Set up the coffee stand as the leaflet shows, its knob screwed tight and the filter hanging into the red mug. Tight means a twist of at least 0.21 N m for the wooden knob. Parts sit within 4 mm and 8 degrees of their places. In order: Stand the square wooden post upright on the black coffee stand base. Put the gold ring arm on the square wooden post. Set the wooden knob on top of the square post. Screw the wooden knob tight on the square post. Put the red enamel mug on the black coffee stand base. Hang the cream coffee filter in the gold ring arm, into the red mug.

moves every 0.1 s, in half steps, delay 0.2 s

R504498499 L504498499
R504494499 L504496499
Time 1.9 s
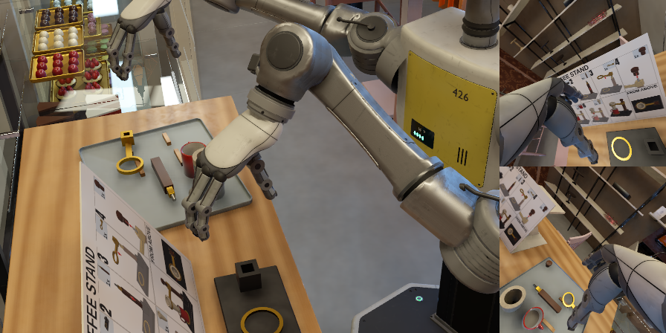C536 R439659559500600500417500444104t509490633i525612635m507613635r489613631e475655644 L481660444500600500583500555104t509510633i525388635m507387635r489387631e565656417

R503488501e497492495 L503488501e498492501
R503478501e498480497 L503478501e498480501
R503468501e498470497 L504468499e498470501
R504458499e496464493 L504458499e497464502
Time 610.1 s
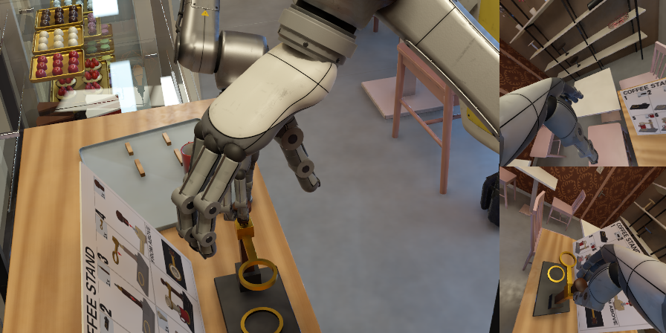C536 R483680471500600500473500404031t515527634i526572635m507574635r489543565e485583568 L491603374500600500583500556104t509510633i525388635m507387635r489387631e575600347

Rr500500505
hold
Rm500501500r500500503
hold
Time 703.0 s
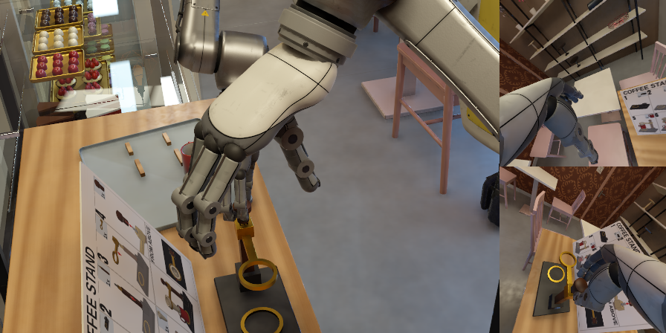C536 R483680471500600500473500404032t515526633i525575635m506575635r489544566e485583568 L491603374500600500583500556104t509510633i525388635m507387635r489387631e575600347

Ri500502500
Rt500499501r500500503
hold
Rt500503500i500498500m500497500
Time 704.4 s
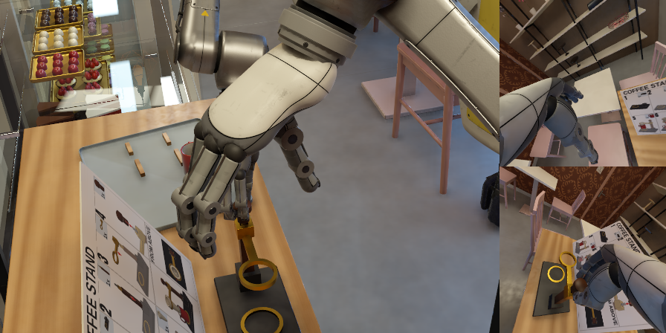C536 R483680471500600500473500404025t515529634i525570635m506570635r489543571e485583568 L491603374500600500583500556104t509510633i525388635m507387635r489387631e575600347

Rt500506499i499498500m500497499r500500499
Rt500499500i500500501m500500501r500500502
Ri500501500m500501500
Rt500499500
Rt500499500i500502500m500501500
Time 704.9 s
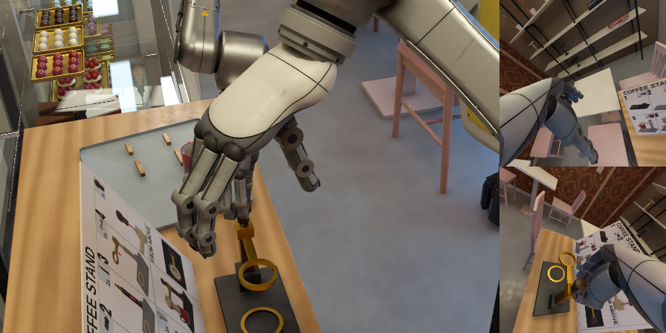C536 R483680471500600500473500404025t515529634i525570635m506570636r489543569e485583568 L491603375500600500583500556104t509510633i525388635m507387635r489387631e575600347

Rt500499500i500502500m500502500
Rt499496500i500504500m500504500
hold
Rt500498500m500504500
Ri500502500r500500501
hold
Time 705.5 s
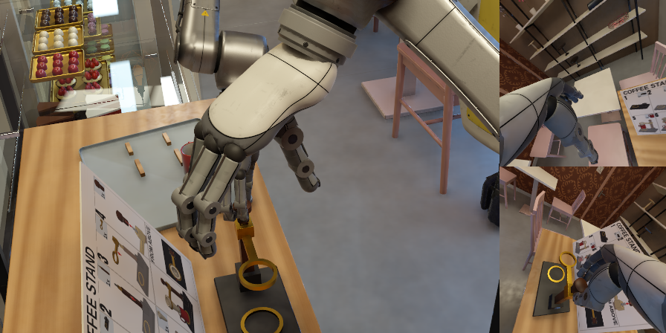C536 R483680471500600500473500404033t514525634i525575635m507575635r489543570e485583568 L491603374500600500583500556104t509510633i525388635m507387635r489387631e575600347

Rr500500501
hold
Rt500499500
Rt500503500i500498500m500496500
Rt501504500i500496500m500495500
Rm500495500
Rt501504500i500496500m500495499
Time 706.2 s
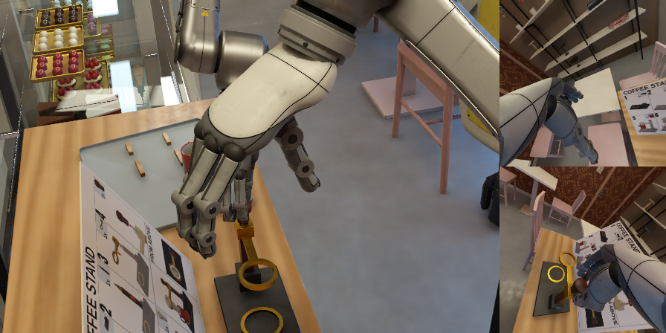C536 R483680471500600500473500404031t515527634i525574635m507573636r489543571e485583568 L491603374500600500583500556104t509510633i525388635m507387635r489387631e575600347

Ri500496501m500497500
Rt500499500i500499500m500499500
Rt500507498i500498499m500496498r500500499
Rt501515496i499495498m500493497r500500497
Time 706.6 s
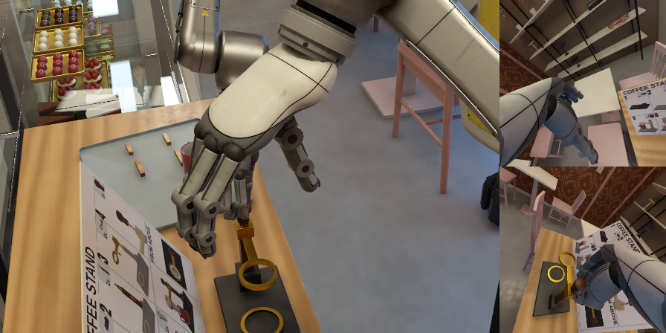C536 R483680471500600500473500404026t515529634i525570635m507570636r489543571e485583568 L491603375500600500583500556104t509510633i525388635m507387635r489387631e575600347

Rt502521494i499493498m500491496
Rt501520494i499493498m500491497r500500497
Rt501520494i499492498m500489496r500500497
Rt501515496i499494498m500491497r500500497
Rt501515496r500500497
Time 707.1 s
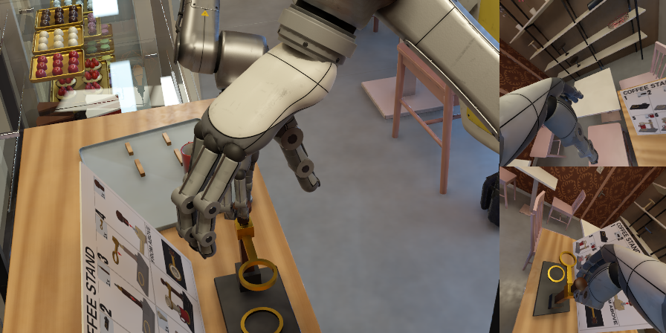C536 R483680471500600500473500404022t515532633i525570635m507570635r489543567e485583568 L491603375500600500583500556104t509510633i525388635m507387635r489387631e575600347

Rt501515496m499492497r500501497
Rt501514496i499495499r500501497
Rt500507499i500497500m500496499r500500499
Rt500500501i500499500m501500500r500499502
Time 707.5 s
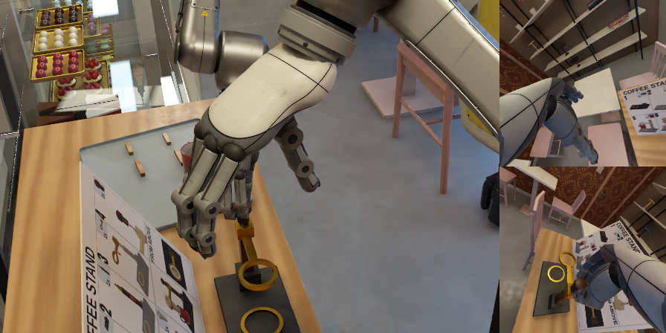C536 R483680471500600500473500404022t515531634i525569635m507569635r489544563e485583568 L491603374500600500583500556104t509510633i525388635m507387635r489387631e575600347

Rt500499500i500501500
Rm500501500
Rt500500499i500502500m500501500
Rm500502500
Rt500497500i500504500m500505500
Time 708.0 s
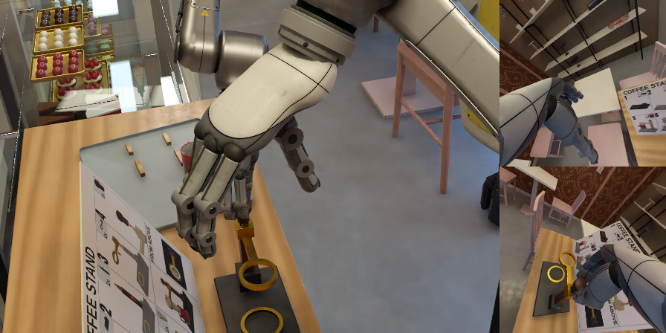C536 R483680471500600500473500404027t515529634i525571635m507571635r489543565e485583568 L491603374500600500583500556104t509510633i525388635m507387635r489387631e575600347

Rt499496500i500502500
Rm500502500
Rt500499500i500501500m500502500r500500503
Ri500502500r500500504
Rr500500505
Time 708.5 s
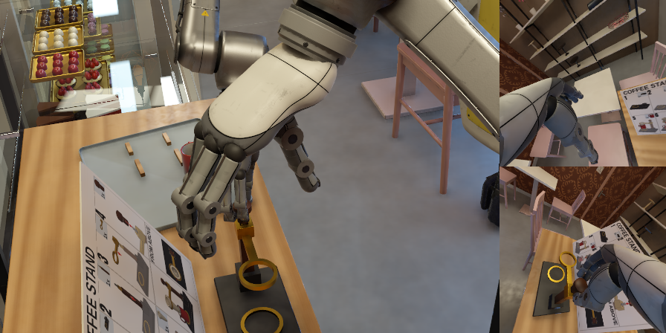C536 R483680471500600500473500404033t514525634i525574635m507575635r489543565e485583568 L491603374500600500583500556104t509510633i525388635m507387635r489387631e575600347

Ri500502500
Rt500499500r500500502
Rt500503500i500498500m500496500r500500501
Rt501504500i500496500m500495500
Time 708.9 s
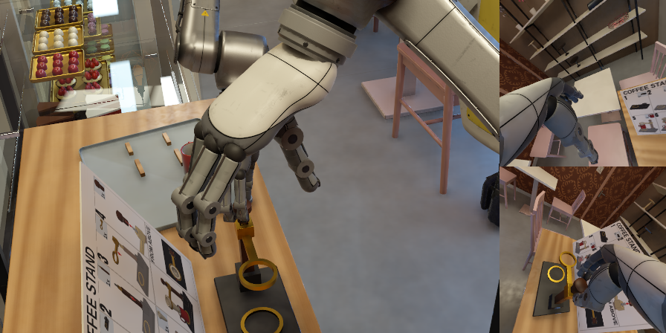C536 R483680471500600500473500404035t514525634i525576635m507577635r489543570e485583568 L491603375500600500583500556104t509510633i525388635m507387635r489387631e575600347

Rm500495500
Rt501503500i500496500m500495500
Rt500499500i500496500
Rt500499500i500501500m500499500
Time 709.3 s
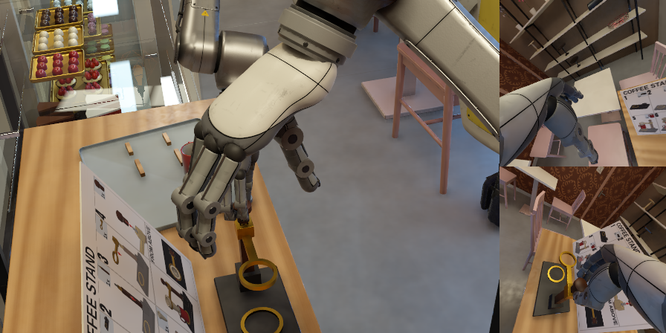C536 R483680471500600500473500404027t515529634i525572635m507571635r489543571e485583568 L491603375500600500583500556104t509510633i525388635m507387635r489387631e575600347

Rt500507499i500499500m499497499r500501499
Rt501511498i500498499m499495498r500500497
Rt501510498
Rt500510498i499496499m500493498r500500497
Rt501512497i499495499m500492497r500500497
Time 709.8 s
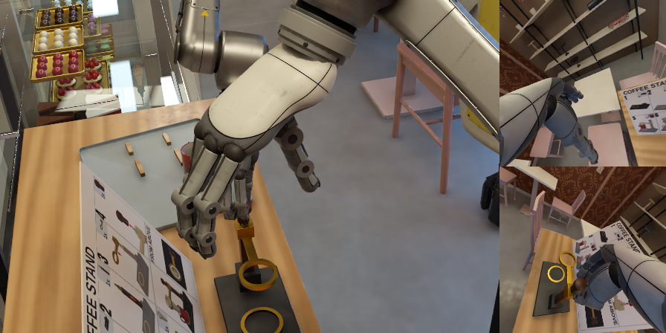C536 R483680471500600500473500404024t515530634i525570635m506570635r489544570e485583568 L491603374500600500583500556104t509510633i525388635m507387635r489387631e575600347

Rt501514496i499494499m500491497r500500497
Rt501516496r500500497
Rt500508498i500497499m500496498r500500499
Rt500499500i500501500m500501500r500500502
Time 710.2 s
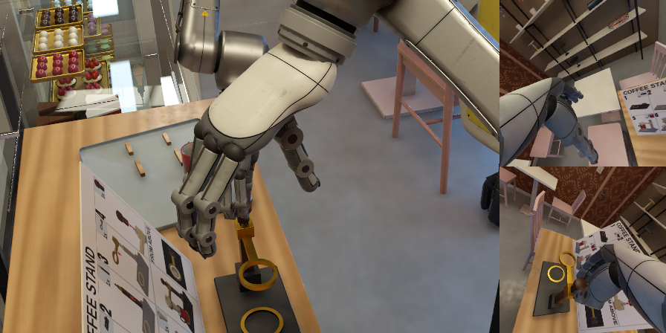C536 R483680471500600500473500404022t515531634i525569635m507569635r489543565e485583568 L491603374500600500583500556104t509510633i525388635m507387635r489387631e575600347

hold
Rt500499500i500501500m500501500
Ri500501500m500501500
Rt500499500i500502500m500501500
Rt499496500i500504500m500504500
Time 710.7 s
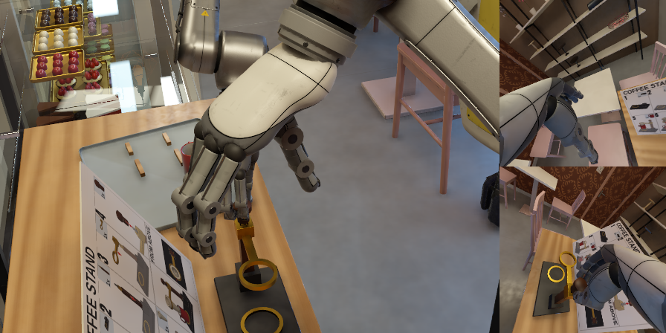C536 R483680471500600500473500404026t515529634i526571635m507571635r489543567e485583568 L491603374500600500583500556104t509510633i525388635m507387635r489387631e575600347

Rt499495500i500503500
Rt500497500m500504500r500500501
Ri500502500m500503500r500500502
Rr500500503
Rr500500503
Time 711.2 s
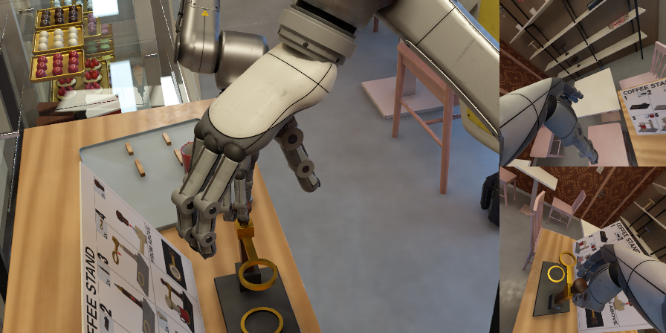C536 R483680471500600500473500404035t514525634i526574635m507576635r489543568e485583568 L491603374500600500583500556104t509510633i525388635m507387635r489387631e575600347

hold
Ri500501500
Rt501503501i500498501m500496500r500500501
Rt501505501i500497501m500495500
Rt501505500i500496500m500495500
